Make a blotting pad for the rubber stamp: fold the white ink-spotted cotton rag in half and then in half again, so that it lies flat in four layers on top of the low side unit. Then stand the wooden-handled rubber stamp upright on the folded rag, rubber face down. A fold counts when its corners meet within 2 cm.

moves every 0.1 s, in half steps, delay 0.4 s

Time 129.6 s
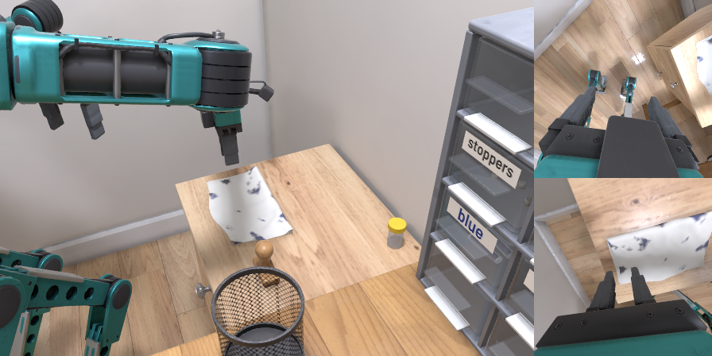C538 R470644455501600495530495405030e477565388 L398617445500600500591500459094e332591460

hold
R498512499500498500500
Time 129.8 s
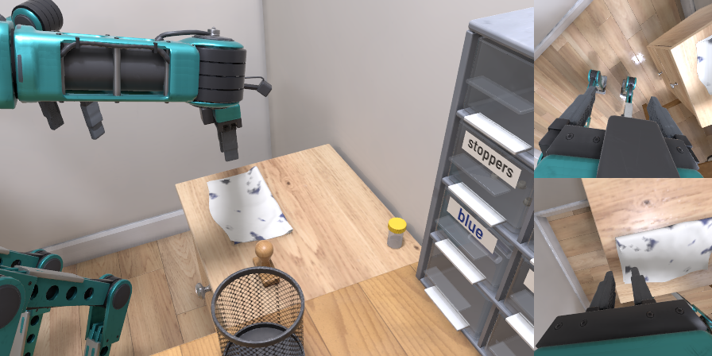C538 R469644457501600495532495405030e476565390 L398617445500600500591500459094e332591460

R497536494500496500500e495508504
R495554493500496500500
R496554495
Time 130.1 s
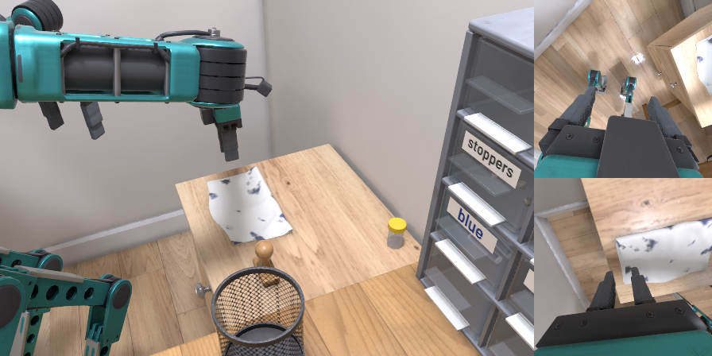C538 R470644457502600495532495405030e476565390 L398617445500600500591500459094e332591460

R496548498500498500500
R500538500
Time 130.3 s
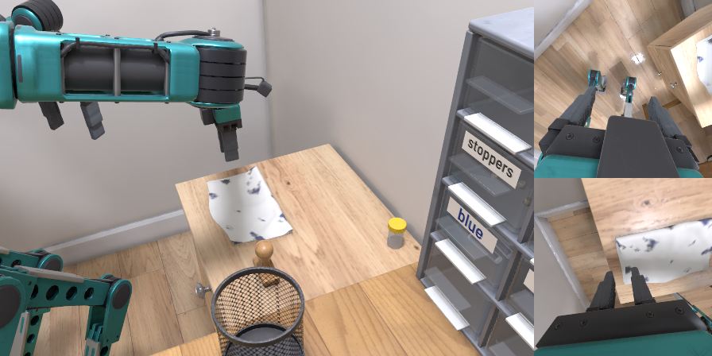C538 R469645457502600495532495406030e476565390 L398617445500600500591500459094e332591460

R500526500
hold
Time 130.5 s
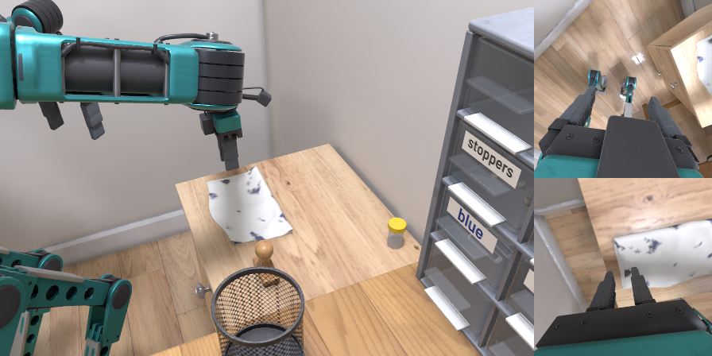C538 R469651456502600495534495406030e475567391 L398617445500600500591500459094e332591460

R501504498500500500493
R503504495
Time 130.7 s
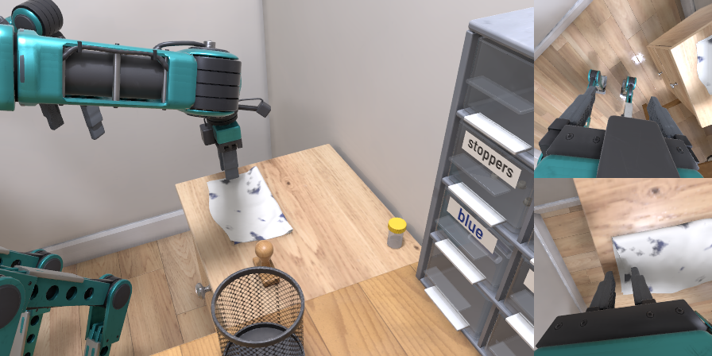C538 R469656455502600495535495406030e474570392 L398617445500600500591500459094e332591460

R505504491
R504504488
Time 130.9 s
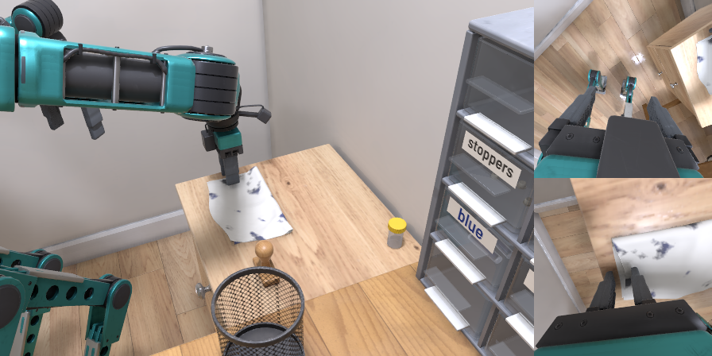C538 R469659456502600495535495406030e473571392 L398617445500600500591500459094e332591460

R503506490500500500494
R504506488
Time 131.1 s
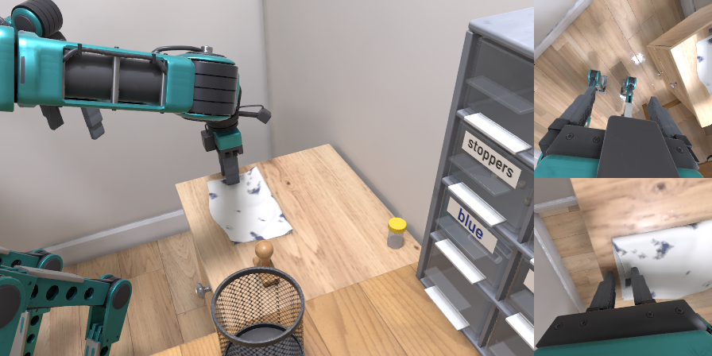C538 R469659456502600495535495406030e473571392 L398617445500600500591500459094e332591460

R503506490500500500494
R504506488
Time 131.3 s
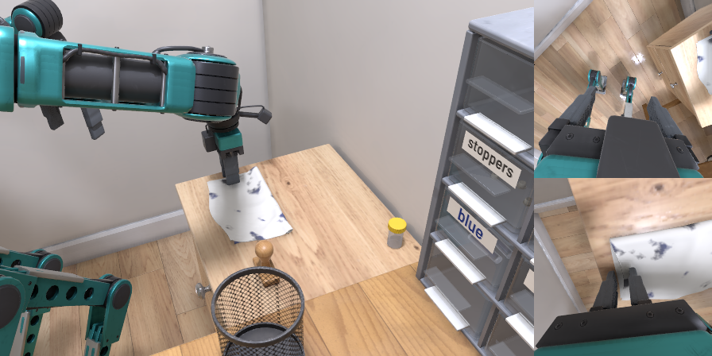C538 R469659455502600495535495406023e473571392 L398617445500600500591500459094e332591460

R502506492500500500497
hold
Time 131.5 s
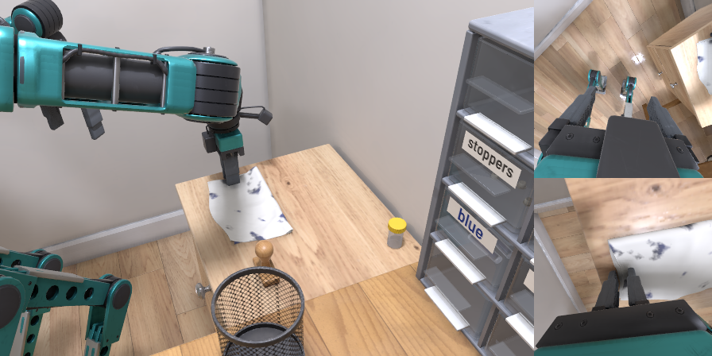C538 R469659454502600495535495406019e474571391 L398617445500600500591500459094e332591460

R500506496500500500497
hold
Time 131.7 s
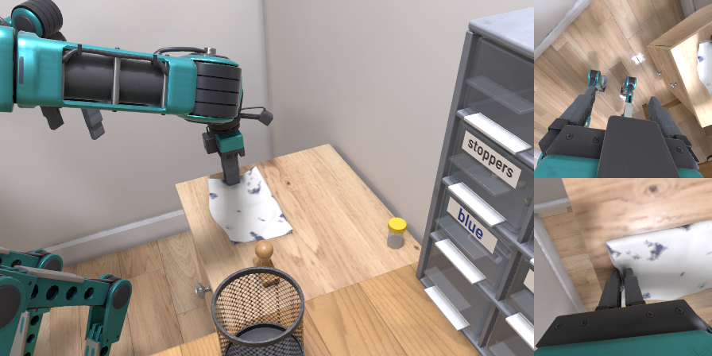C538 R470659453502600495535495406011e474571390 L398617445500600500591500459094e332591460

hold
hold
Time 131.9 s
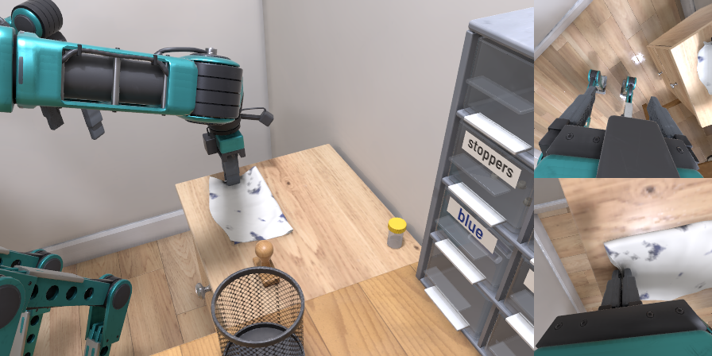C538 R470659452502600496535495406006e475571389 L398617445500600500591500459094e332591460

R503482490
R506458480500500500500
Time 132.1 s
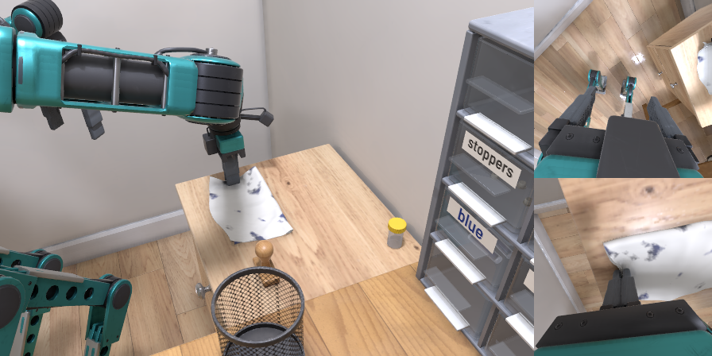C538 R470659452502600496535496406003e475571389 L398617445500600500591500459094e332591460

R510440476504500502500
R512436468
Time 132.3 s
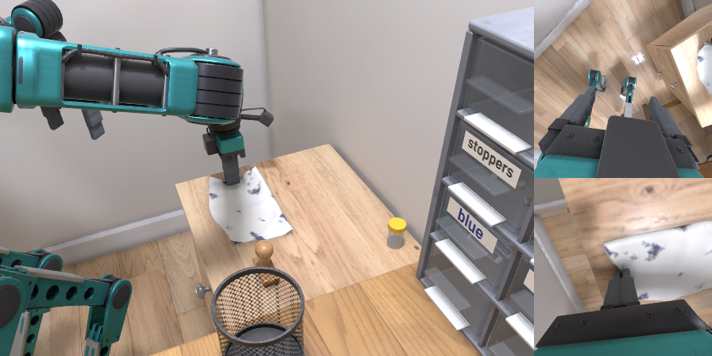C538 R470659452502600496535496406003e475571389 L398617445500600500591500459094e332591460

R515438458502500501500
R517446450504500502500
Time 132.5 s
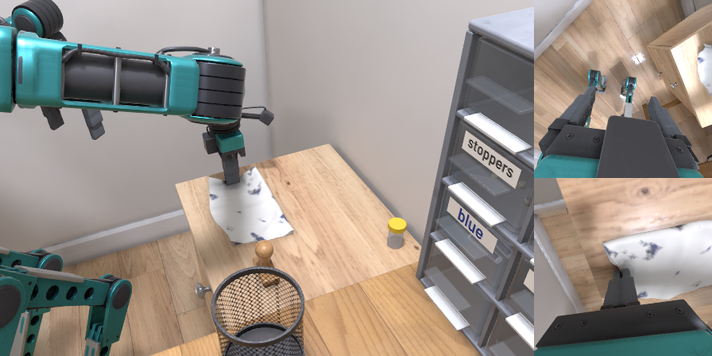C538 R470656451502600496535495406003e475570388 L398617445500600500591500459094e332591460

R521460441
R525474434501500503500
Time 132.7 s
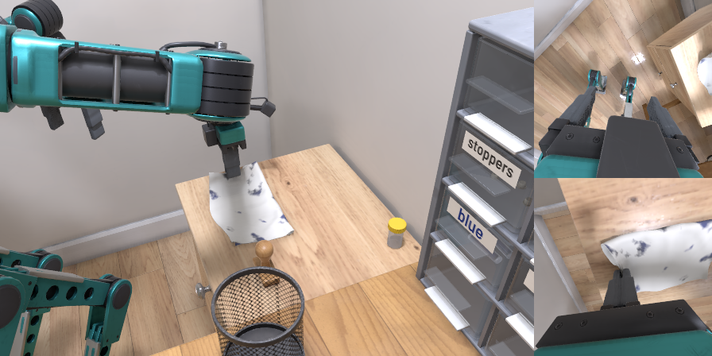C538 R472649448502600497535497406003e479566383 L398617445500600500591500459094e332591460

R525498430502500501500
R524520431502500501500
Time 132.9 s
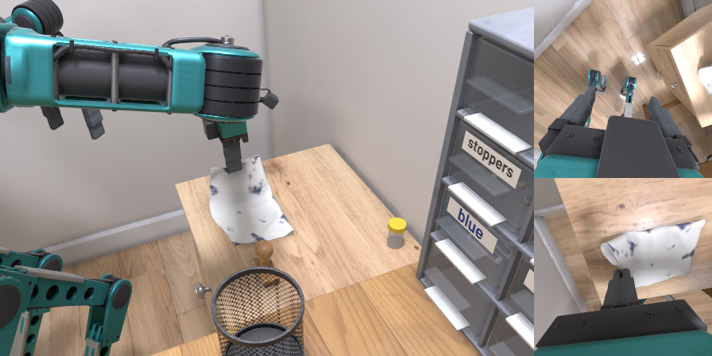C538 R473642443502600499535498406003e482563377 L398617445500600500591500459094e332591460

R522540439
R519552449
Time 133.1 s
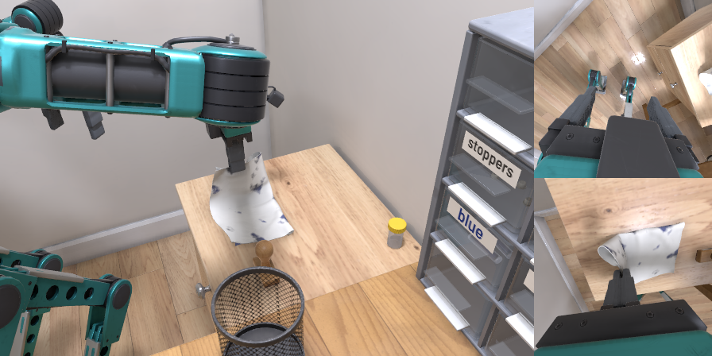C538 R476638436501600499535499406003e484560369 L398617445500600500591500459094e332591460

R514560460e498504486
R510556472e498508499
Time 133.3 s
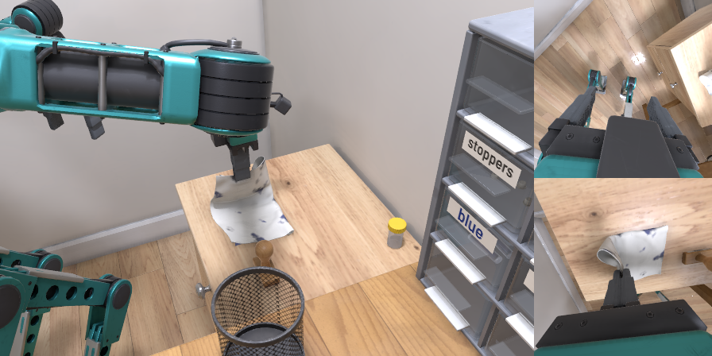C538 R478639428500600500535500406003e485557361 L398617445500600500591500459094e332591460

R505534487e499506502
hold
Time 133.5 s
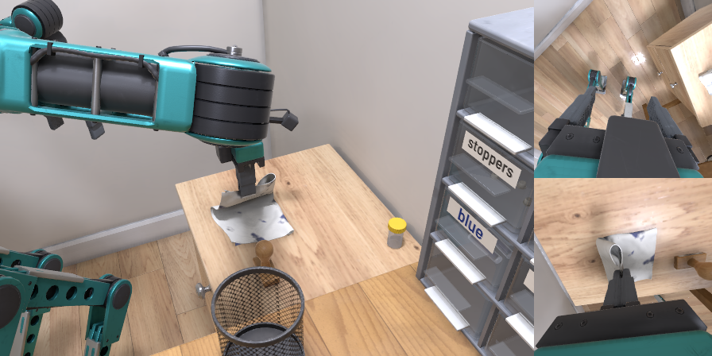C538 R481644422500600500535500406003e485557356 L398617445500600500591500459094e332591460

hold
hold
